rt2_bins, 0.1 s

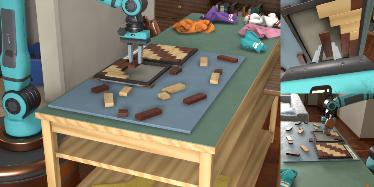R 616 -83 68, 0 0 -100, -97 22 0, 29. Camera 938 -1744 612, -17 91 -38, 98 18 -1

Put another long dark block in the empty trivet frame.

0 123 129 126 128 128 128 254
